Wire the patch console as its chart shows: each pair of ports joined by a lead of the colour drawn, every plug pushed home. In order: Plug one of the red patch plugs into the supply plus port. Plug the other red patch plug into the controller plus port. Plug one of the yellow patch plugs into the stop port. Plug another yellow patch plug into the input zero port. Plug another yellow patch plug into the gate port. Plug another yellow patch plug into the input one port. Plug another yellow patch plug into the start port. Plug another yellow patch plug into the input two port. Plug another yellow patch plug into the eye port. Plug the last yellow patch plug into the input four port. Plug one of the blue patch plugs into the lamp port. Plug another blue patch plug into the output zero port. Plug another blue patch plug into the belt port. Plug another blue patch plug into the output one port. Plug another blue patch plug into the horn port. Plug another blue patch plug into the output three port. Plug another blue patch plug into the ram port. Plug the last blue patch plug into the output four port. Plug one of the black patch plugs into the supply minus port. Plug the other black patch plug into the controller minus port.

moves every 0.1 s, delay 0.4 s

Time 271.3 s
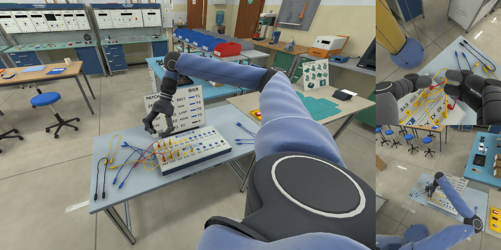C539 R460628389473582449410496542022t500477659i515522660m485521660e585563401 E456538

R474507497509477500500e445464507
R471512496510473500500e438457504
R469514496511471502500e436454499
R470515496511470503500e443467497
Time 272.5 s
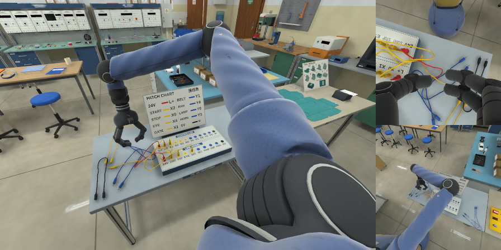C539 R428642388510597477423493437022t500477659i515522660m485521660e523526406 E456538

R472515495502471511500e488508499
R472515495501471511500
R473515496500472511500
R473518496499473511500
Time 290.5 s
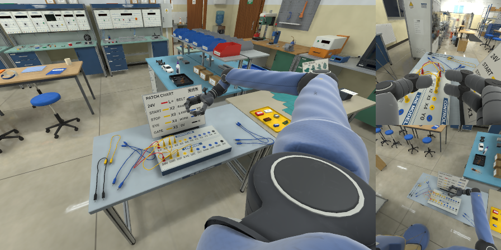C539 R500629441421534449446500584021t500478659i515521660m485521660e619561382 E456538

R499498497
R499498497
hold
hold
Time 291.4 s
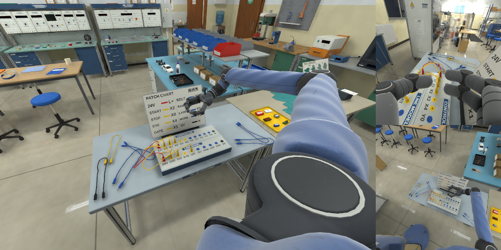C539 R500628441422534448445500583021t500478659i515521660m485521660e619561382 E456538

B531528442
B534531436
B535532435
B532530440
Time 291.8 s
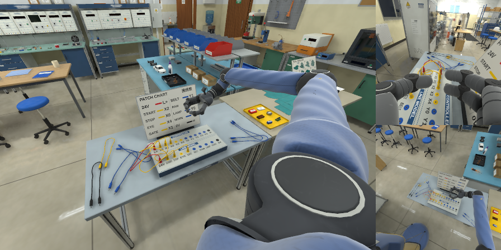C539 R499628440422534448445500583021t500478659i515521660m485521660e616561384 E456538

B527525449
B520519463
B511511479
hold
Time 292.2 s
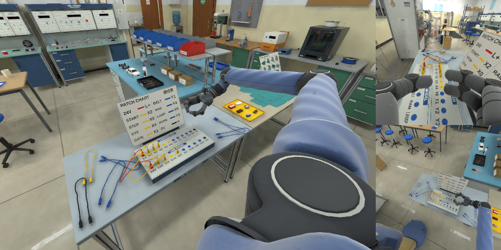C539 R499628441422534448445500583021t500478659i515521660m485521660e619561383 E456538

hold
hold
hold
hold
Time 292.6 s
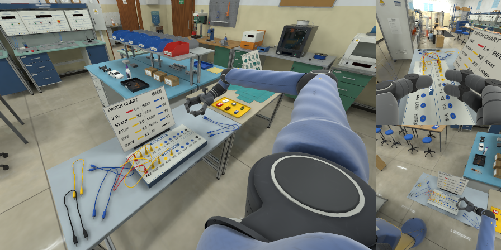C539 R501628441422534448445500584021t500478659i515521660m485521660e620561383 E456538

R494498493502500498500t500491500i500509500m500508499
R488497488504500495500t500484504i500517506m500517505
R477496482507500490500t500482511i500524518m500524517
R466496476511500486500t500479517i500521517m500521517
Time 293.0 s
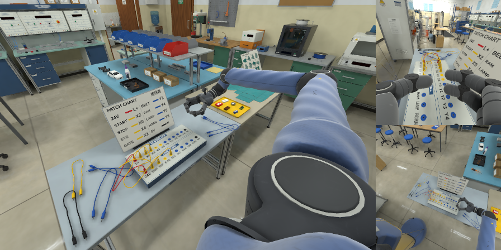C539 R500628441422534448445500583021t500478659i515521660m485521660e619561382 E456538

R455496469514500483500
R449496466515501480500i500505503m500505503
R447497464516501479500t500497502
R448496463517500480500i500501500e462494525
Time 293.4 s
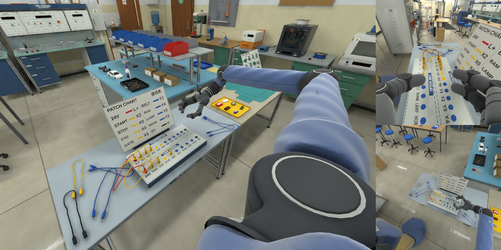C539 R494628436425543450445500583050t500464663i515537667m485537667e620561382 E456538

R450496464516497481500t500499499e450491530
R453497466515493482500e438490533
R455496467515486484500e428489532
R458494471513480487500e428483528
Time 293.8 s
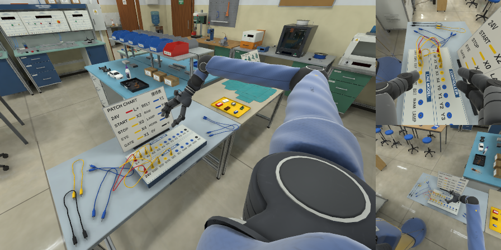C539 R470629421444575466445497583079t500449677i515550678m485550678e613559387 E456538

R464499475511476490500
R466498477511474492500
R468498477511473494500e442475511
R468498476511473495500e445460506
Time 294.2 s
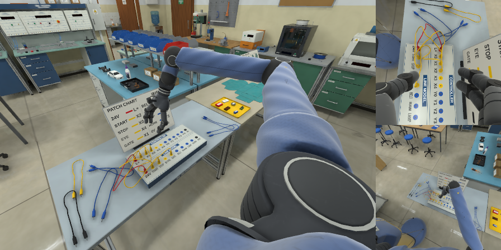C539 R453629409465591478435494576080t500448676i515550678m485550678e588555400 E456538

R468497476512473496500e447452501
R468497476513473498500e451449496
R470497476513473499500e456455493
R472498476512473501500e461470493
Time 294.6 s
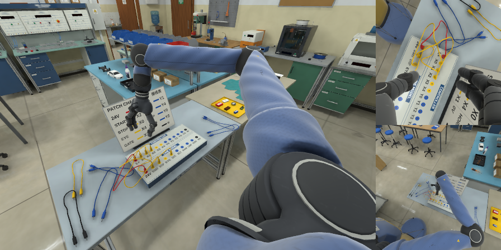C539 R438629398485598485409492540080t500448676i515550678m485550678e561547407 E456538

R471499477511473502500
R471499479511473503500
R474502481509472504500
R477505482506471504500
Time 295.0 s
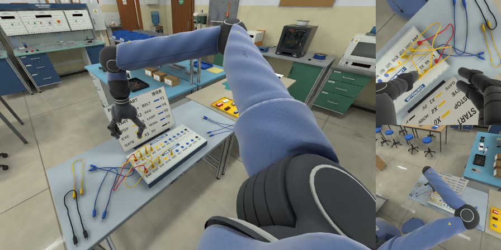C539 R426628390492600498400492503080t500448676i515550678m485550678e538525406 E456538

R480506485503470503500e493505501
R482507488501469502500e494503500
R483508489500469501500
R484509488500469501500
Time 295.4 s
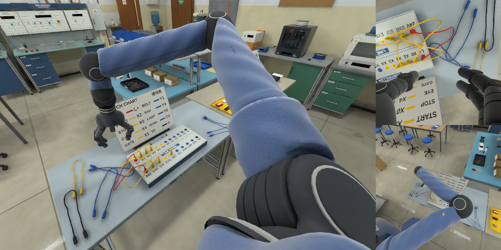C539 R413629382487599509409491460080t500448676i515550678m485550678e525520404 E456538

R485510488499469500500
R485510489499470500500
R484510489500470501500e486505499
R484510488500469501500e482502497
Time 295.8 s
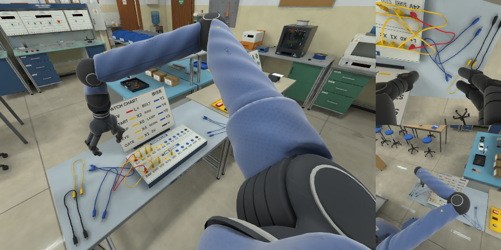C539 R404633376481598503442491419080t500448676i515550678m485550678e520521404 E456538

R485510488500469500500e478502496
R484510489500469500500e477503496
R484511489500469500500e475502495
R483510487500469500500e471501493
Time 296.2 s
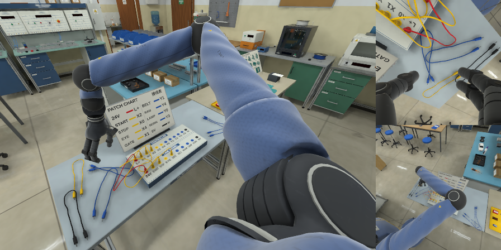C539 R398638372482598494479490403080t500448676i515550678m485550678e514523404 E456538

R482509488500469501500e470499491
R483510489500470501500e468498489
R483509488500470500500
R483509487500469500500
